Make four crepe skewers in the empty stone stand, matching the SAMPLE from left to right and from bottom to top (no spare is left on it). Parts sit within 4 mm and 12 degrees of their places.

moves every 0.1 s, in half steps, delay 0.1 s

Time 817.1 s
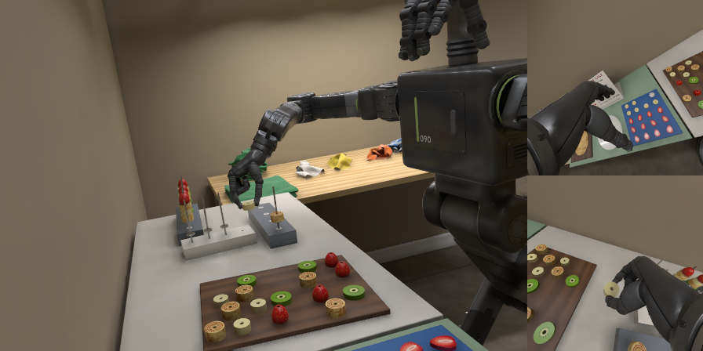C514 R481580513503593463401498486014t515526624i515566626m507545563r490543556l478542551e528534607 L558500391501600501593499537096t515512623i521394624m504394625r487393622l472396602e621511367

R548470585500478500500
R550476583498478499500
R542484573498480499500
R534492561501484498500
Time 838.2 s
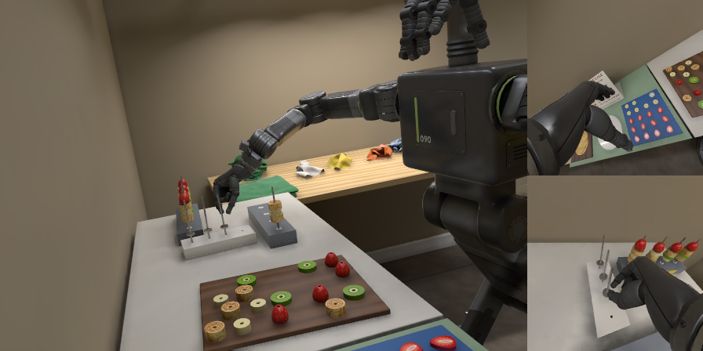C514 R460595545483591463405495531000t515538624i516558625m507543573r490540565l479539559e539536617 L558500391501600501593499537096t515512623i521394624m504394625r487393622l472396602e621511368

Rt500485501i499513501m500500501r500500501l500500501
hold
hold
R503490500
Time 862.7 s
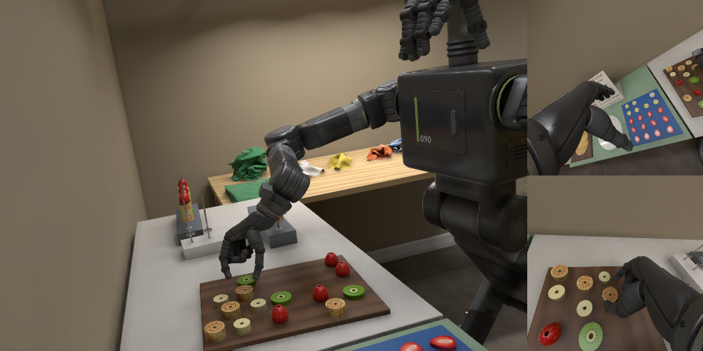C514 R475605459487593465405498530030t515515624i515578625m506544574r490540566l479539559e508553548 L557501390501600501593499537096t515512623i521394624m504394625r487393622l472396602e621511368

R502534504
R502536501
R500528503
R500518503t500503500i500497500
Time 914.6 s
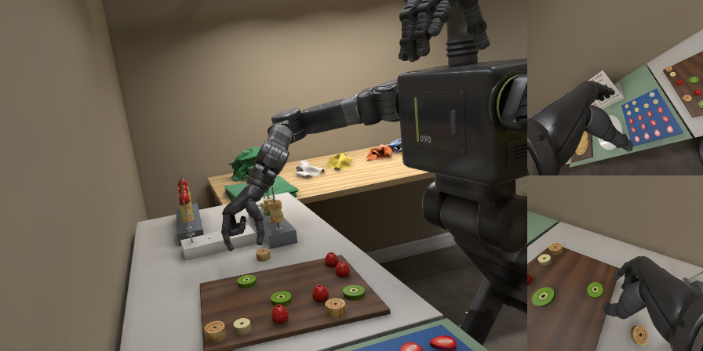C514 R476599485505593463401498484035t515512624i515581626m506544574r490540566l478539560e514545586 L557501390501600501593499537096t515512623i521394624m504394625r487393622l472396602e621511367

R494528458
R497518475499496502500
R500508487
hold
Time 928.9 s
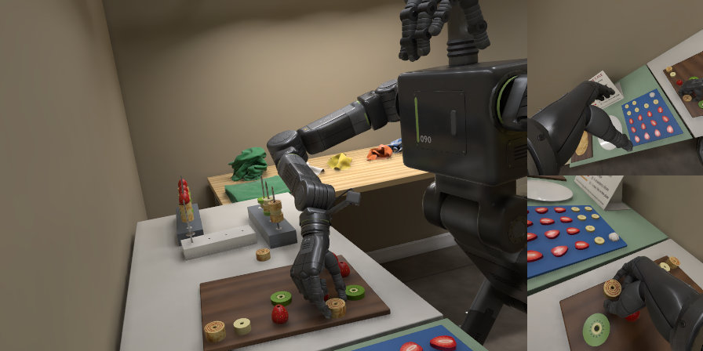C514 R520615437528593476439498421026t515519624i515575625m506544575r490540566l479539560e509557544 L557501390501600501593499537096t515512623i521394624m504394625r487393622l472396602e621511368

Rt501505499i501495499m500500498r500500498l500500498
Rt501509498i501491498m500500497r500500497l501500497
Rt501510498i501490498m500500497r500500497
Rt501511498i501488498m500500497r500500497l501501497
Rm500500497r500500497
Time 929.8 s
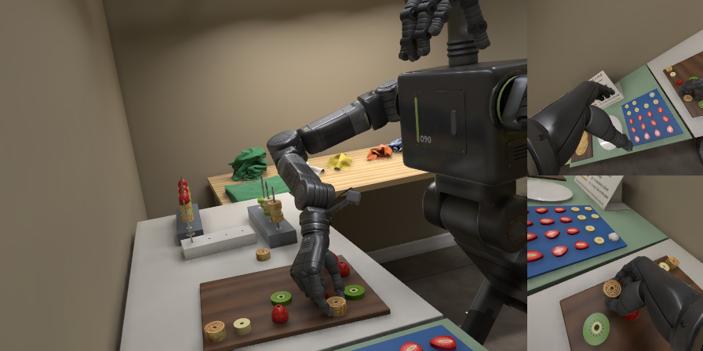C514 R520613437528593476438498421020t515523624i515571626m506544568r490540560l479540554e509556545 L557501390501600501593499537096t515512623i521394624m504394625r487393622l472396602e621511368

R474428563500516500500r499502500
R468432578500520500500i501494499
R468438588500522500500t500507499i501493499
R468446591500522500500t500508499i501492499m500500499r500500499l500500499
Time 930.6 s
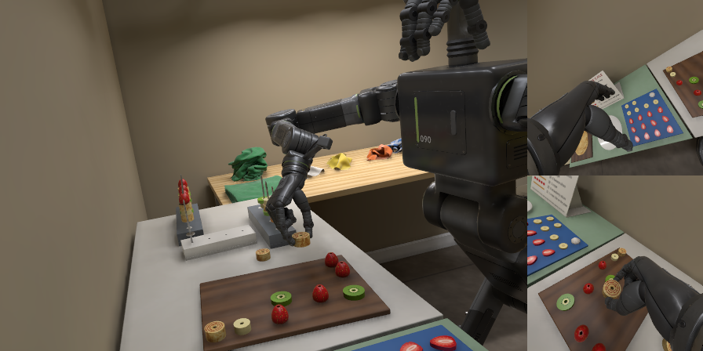C514 R508588468520593469419498442020t515523624i515571625m506545564r490543557l478542552e510543576 L557501390501600501593499537096t515512623i521394624m504394625r487393622l472396602e621511367

R471464604500526500500e542468590
R472466602500526500500e548474585
R475468602501524498500e555482583
R477472603501524498500e560482576
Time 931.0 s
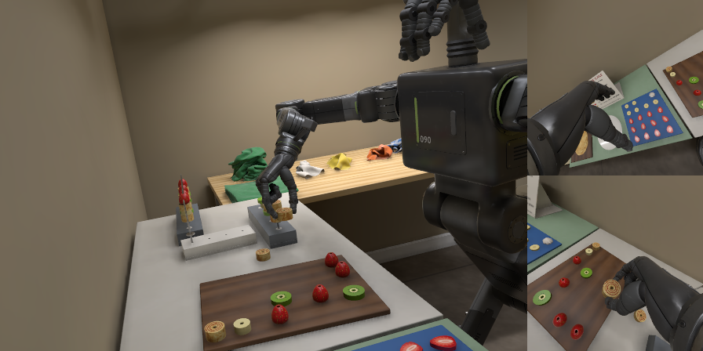C514 R501580489513593465409497458020t515523624i516571625m506545563r490543556l478542551e519537596 L558500390501600501593499537096t515512623i521394624m504394625r487393622l472396602e621511367

R477474603500526500500t501509498i501491498e567482577
R477476606500526500500t501508498i500492498l500500499
R477476609501526498500t501507499i500493499
R480480608501526498500t501504499i500495499m500499501r500500501l501500501
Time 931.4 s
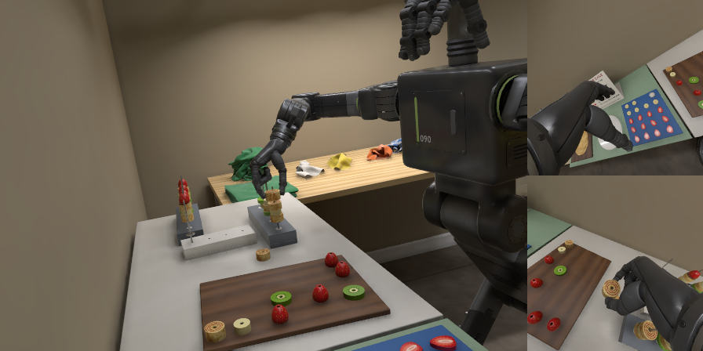C514 R496575511507593463403497476020t515523624i516571625m506545563r490543556l478542551e534534612 L558500391501600501593499537096t515512623i521394624m504394625r487393622l472396602e621511367

R484482606502526501500m500499502r500499502l501499502
R487486606502526501500m500499503r500499502l501499502
R489490607501526498500t500505499i501496499
R490492608500526500500
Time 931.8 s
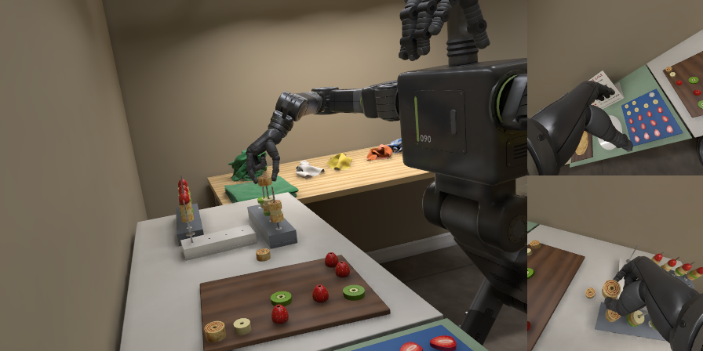C514 R492571532500593463400497493020t515522624i515571625m506544564r490542558l478541552e551532624 L558500391501600501593499537096t515512623i521394624m504394625r487393622l472396602e621511367

R491496607500526500500e581498526
R493502605500526500500e577504521
R494506604500526500500
R497510593501522498500
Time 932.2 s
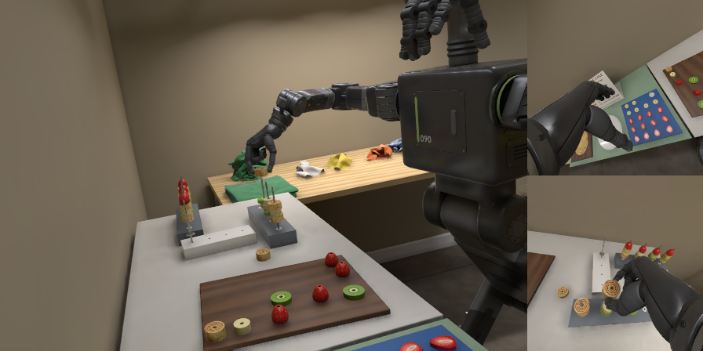C514 R489571557492593463401498515020t515522624i515571625m506544566r490542558l479541553e569531630 L558500391501600501593499537096t515512623i521394624m504394625r487393622l472396602e621511367

R497512576501518498500
R497508553502514501500
R497506533502510501500
R499504514
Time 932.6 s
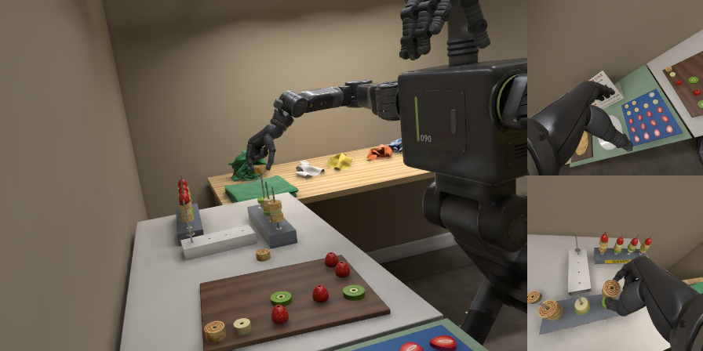C514 R489573573488593464404498528020t515522624i515571625m506544566r490542558l479541553e581530632 L558500391501600501593499537096t515512623i521394624m504394625r487393622l472396602e621511367

hold
R498498499
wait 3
R498500496
R496500495
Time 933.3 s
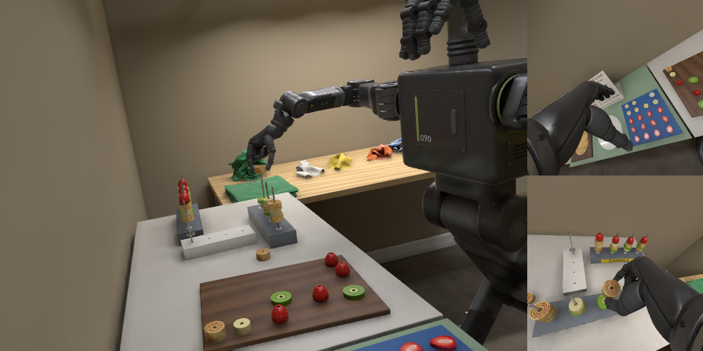C514 R489573577486593465405498531020t515522624i515571625m506544566r490542558l479541553e582530632 L558500391501600501593499537096t515512623i521394624m504394625r487393622l472396602e621511367

R496500495
hold
hold
hold
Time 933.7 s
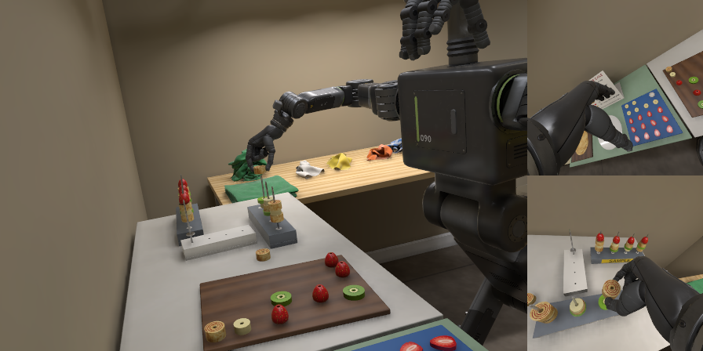C514 R488574576486593465405498531020t515522624i515571625m506544566r490542558l479541553e581530632 L558500391501600501593499537096t515512623i521394624m504394625r487393622l472396602e621511367

R501502498
R500506500
R498508499
R498510499
R500512497
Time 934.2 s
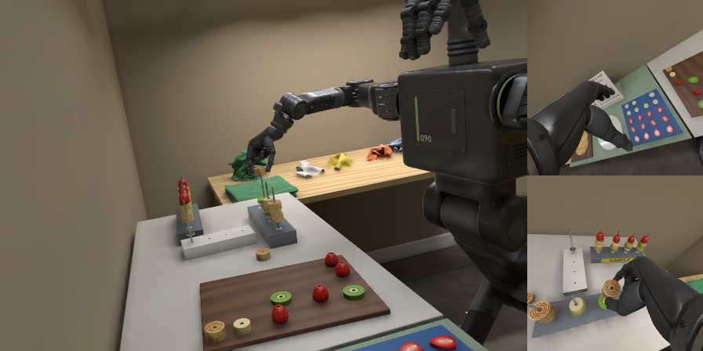C514 R488575576486593465405498531020t515522624i515571625m506544566r490542558l479541553e581530632 L558500391501600501593499537096t515512623i521394624m504394625r487393622l472396602e621511367

R500510497
hold
R498500499
hold
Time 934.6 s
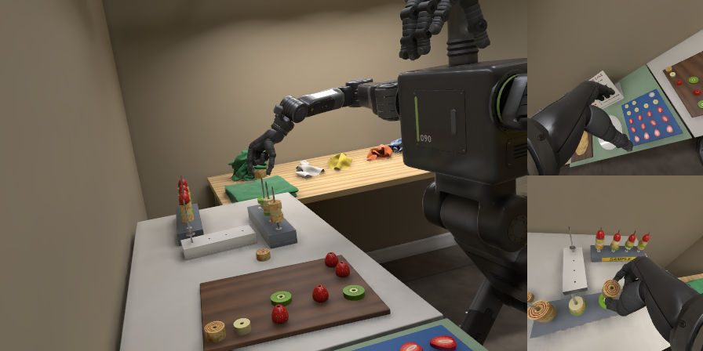C514 R488577576486593465405498531020t515522624i515571625m506544566r490542558l479541553e581530632 L558500391501600501593499537096t515512623i521394624m504394625r487393622l472396602e621511367

hold
R500518500
R501540498
R500562500e491504498
R498572499e490508500
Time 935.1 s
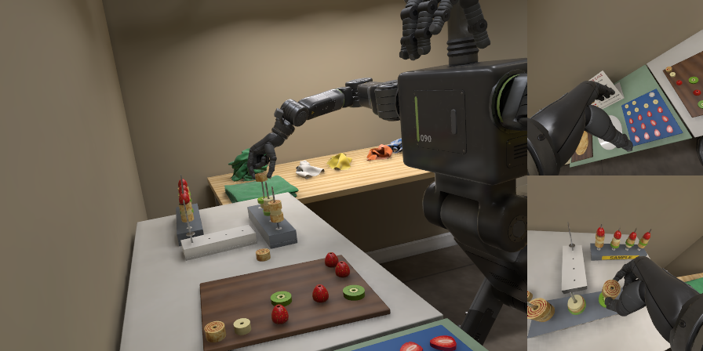C514 R489581576486593465405498531020t515522624i516571625m506544566r490542558l479541553e581530632 L558500391501600501593499537096t515512623i521394624m504394625r487393622l472396602e621511367

R498560499
R501538498t501504500r500500501l500500501
R500516497t500501500i500499500r500500501
Rt500499500i500501500r500500499l500500499
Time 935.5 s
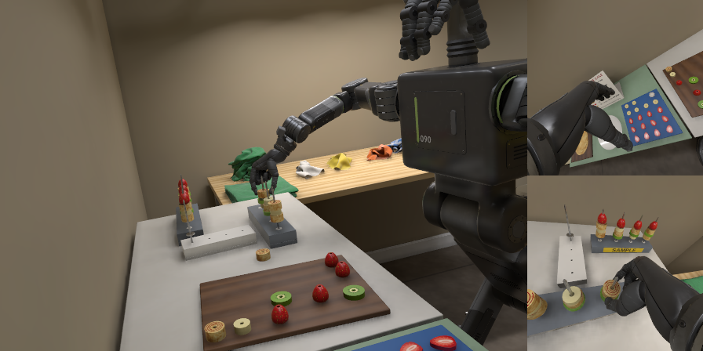C514 R489594576486593465405498531020t515522624i516571625m506544566r490542559l478541553e579531632 L558500391501600501593499537096t515512623i521394624m504394625r487393622l472396602e621511367

R498500499t500499500i500502500r500500499l500500499
Rt500498500i500502500
Rt500497500i500503500
Rt500496500i500504500m500500504r500500502l501499503
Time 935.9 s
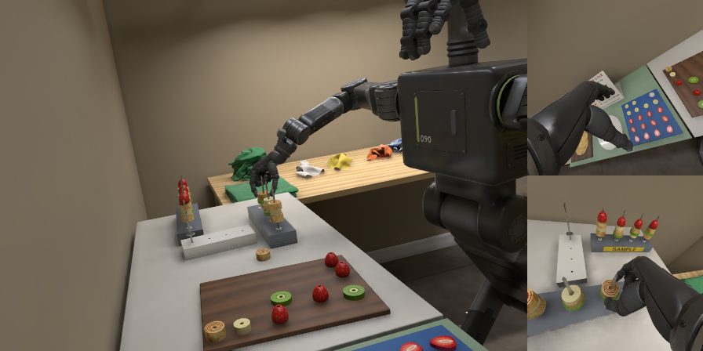C514 R489595576486593465405498531023t515521624i515573625m506544566r490542558l478541553e579531631 L558500391501600501593499537096t515512623i521394624m504394625r487393622l472396602e621511367

Rm500500506r500500504l501499504
Rt500498500m500500506l500499503
R498494499r500500503l500500502
R498476499m500500502l500500502
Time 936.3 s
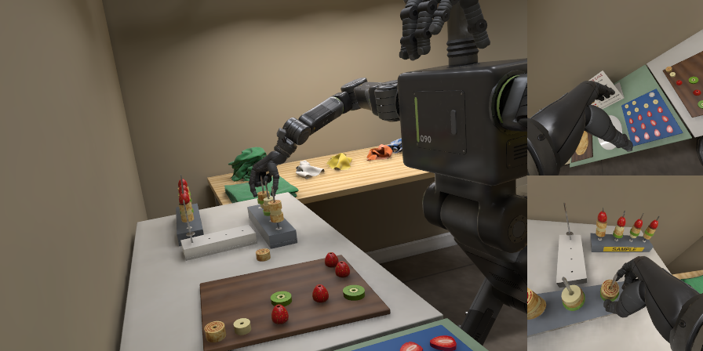C514 R489595576486593465405498531028t515517624i515577625m506544572r490542562l479539556e579531631 L558500391501600501593499537096t515512623i521394624m504394625r487393622l472396602e621511367

R498456496r500500502
R491434486l500500502
R480422470500502500500t500503500i499498500m500500501r500498503l501500502
R465428450t500504500i499496500
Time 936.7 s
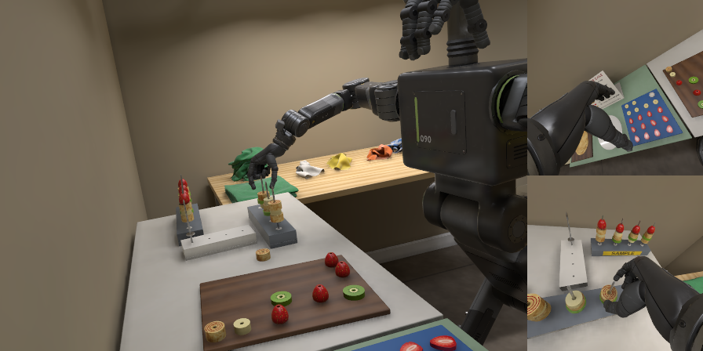C514 R488586575486593465405497531029t515517624i515577625m506544574r490542564l478539558e579530632 L558500391501600501593499537096t515512623i521394624m504394625r487393622l472396602e621511367

R451446435500504500500t500501500i500499500r500499501
R438464430499504502500t500505499i501495499m500500499r500500499l500500499
R431476429499504502500t500501500i500498500m499500500r500501500l500499500
R425484433499504502500t500502500i500498500m500500499l500499500
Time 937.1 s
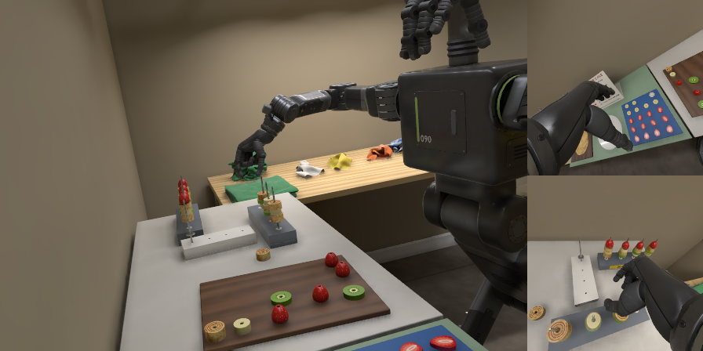C514 R478574563485593465406497533024t515520624i515574625m506544574r490540566l479539559e563531628 L558500391501600501593499537096t515512623i521394624m504394625r487393622l472396602e621511367

R420490436499504502500t500506499i500494499m500500498r500500498l500500499
R417494444500504503500t500501500i500499500m500500501r500499500l500501500
R415498450499506504500t500504500i500496500m500500501r500500499l500501499e420500449
R412500458t500497501i500503501r500500501l500500501
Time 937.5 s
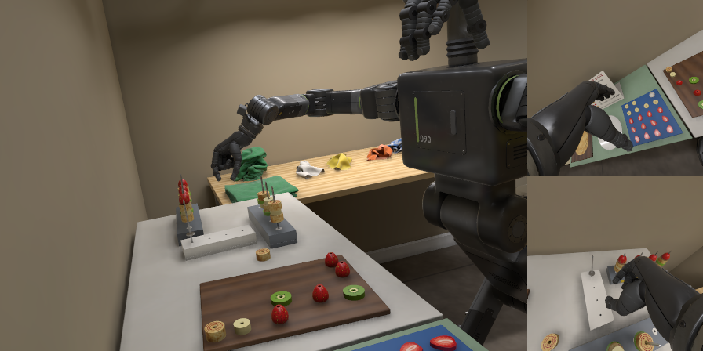C514 R464572551484592465407497536017t515524624i515569624m506544572r490540565l479539559e542533619 L558500391501600501593499537096t515512623i521394624m504394625r487393622l472396602e621511367

R412500468499504504500
R421504478499504502500
R435504486499504502500
R454502490t500499500
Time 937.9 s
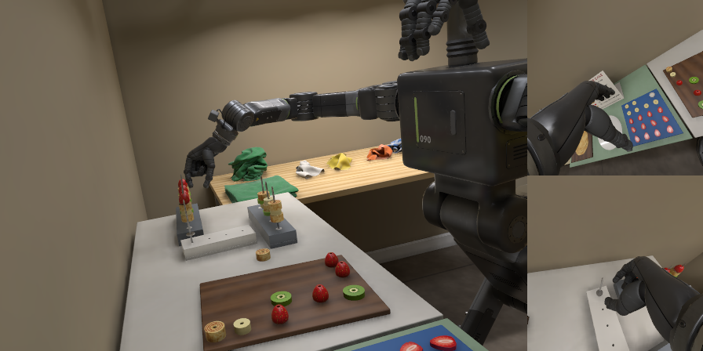C514 R443572541481592465408496539020t515522624i515572625m506543574r490540566l478539560e528533607 L557500391501600501593499537096t515512623i521394624m504394625r487393622l472396602e621511367

R471500495500502503500
R486498499
hold
hold
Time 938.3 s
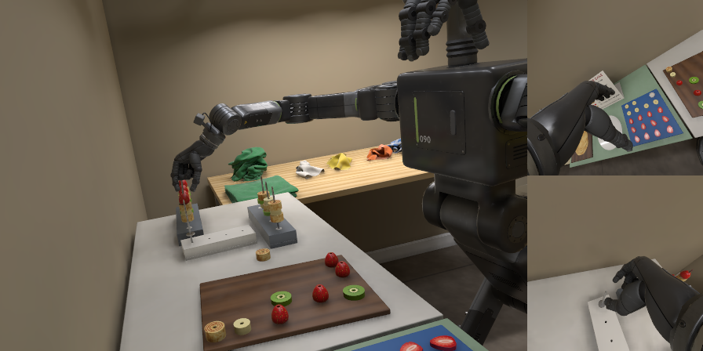C514 R435573540480591465409495540021t515522624i515572625m506544574r490540566l478539560e524534602 L557500391501600501593499537096t515512623i521394624m504394625r487393622l472396602e621511367

hold
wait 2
R503498502
hold
hold
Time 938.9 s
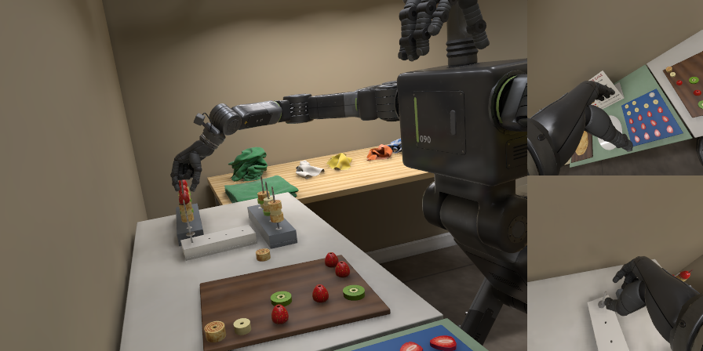C514 R435573540480591465409495540021t515522624i515572625m506544574r490540566l478539560e524534603 L557500391501600501593499537096t515512623i521394624m504394625r487393622l472396602e621511367

R503498500
hold
R503500500
R499510494
R497526490
R495550486
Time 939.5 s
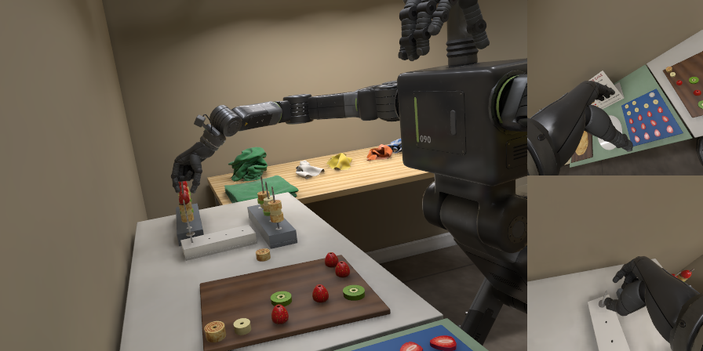C514 R435575539480591465409495540021t515522624i515572625m506544574r490540566l478539560e524534602 L557500391501600501593499537096t515512623i521394624m504394625r487393622l472396602e621511367

R495570486
R499586492
R500592497
R500584500e498520493
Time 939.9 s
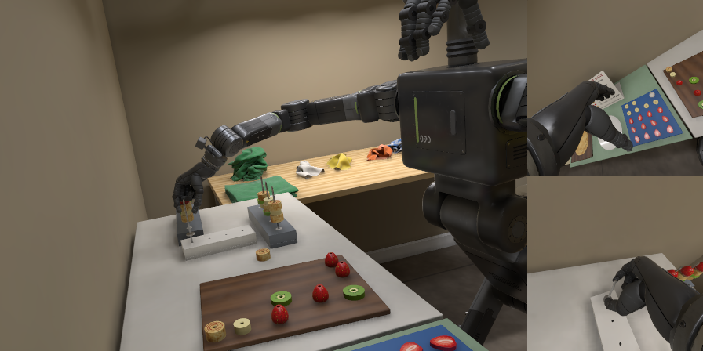C514 R434588537480591465409495540021t515521624i515572625m506544574r490540566l478539560e522539600 L557500391501600501593499537096t515512623i521394624m504394625r487393622l472396602e621511367

R502568501
R503542500
R503526500
R503512500
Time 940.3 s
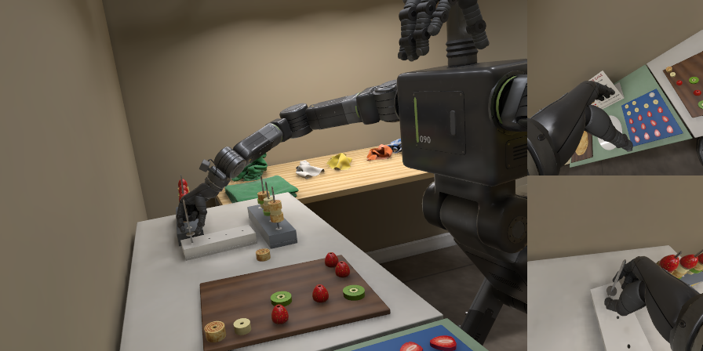C514 R434604537480591465409495540021t515521624i515572625m506544574r490540566l478539560e522543598 L557500391501600501593499537096t515512623i521394624m504394625r487393622l472396602e621511367

R502504501
hold
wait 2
Rt500506500i499494500
Rt500512500i500489500
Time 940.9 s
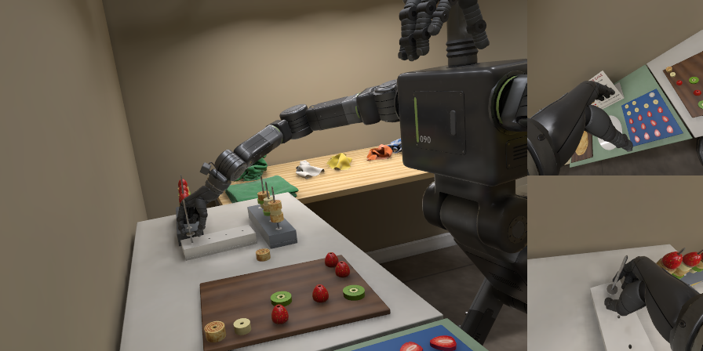C514 R434605537480591465409495540021t515521624i515572625m506544574r490540566l478539560e522544598 L557500391501600501593499537096t515512623i521394624m504394625r487393622l472396602e621511367

Rt500512500i501488500
Rt500503499i500496499
Rt501505498i501493498m500500498r500500498l501500498
Rt501510496i501489496m500500497r500500497
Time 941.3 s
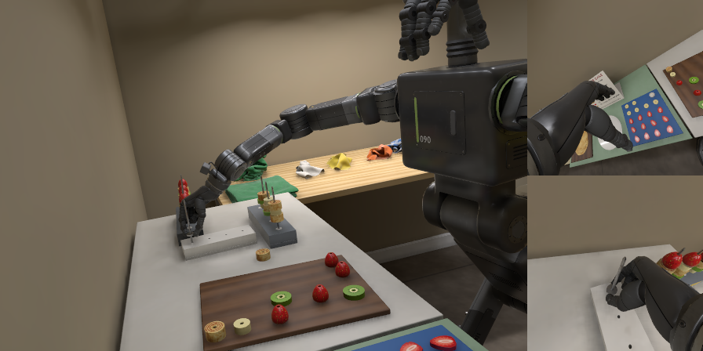C514 R434605537480591465409495540010t515529625i515565626m506543574r490540566l478539560e522544598 L557500391501600501593499537096t515512623i521394624m504394625r487393622l472396602e621511367

Rt501511497m500500497r500500497l501501497
Rt501512497i502489497m500500497r500500497
Rm500500497r500500497l501500498
Rm500500497r500500497l500500498
